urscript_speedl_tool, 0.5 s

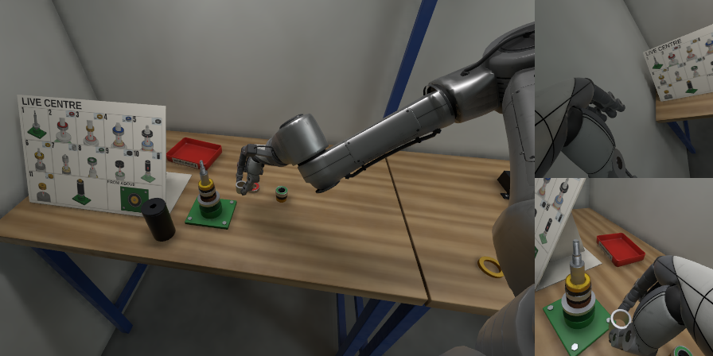R -63 444 474, -36 92 -13, -34 0 94, 12, tips 15 30 134, 17 68 136, 7 49 67, -12 47 60. L -630 57 117, 0 100 0, 34 0 -94, 104, tips 9 10 133, 25 -112 135, 7 -113 135, -11 -113 131. Base. Head -20 41. Camera 557, 0 66 75, 100 0 0

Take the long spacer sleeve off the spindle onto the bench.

speedl(in_tool([-0.109, -0.030, 0.128, 0.00, 0.00, 0.00]), a=5) # right
rq_move(255) # right
set_thumb([0.000, 0.000, 0.000]) # right
set_index([0.000, 0.000, 0.000]) # right
set_middle([0.000, 0.000, 0.000]) # right
set_ring([0.000, 0.000, 0.000]) # right
speedl(in_tool([0.001, 0.001, -0.001, 0.00, 0.00, 0.00]), a=5) # left
rq_move(0) # left
set_thumb([0.000, 0.000, 0.000]) # left
set_index([0.000, 0.000, 0.000]) # left
set_middle([0.000, 0.000, 0.000]) # left
set_ring([0.000, 0.000, 0.000]) # left
set_base([0.000, 0.000, 0.000])
set_head([0.00, 0.00])
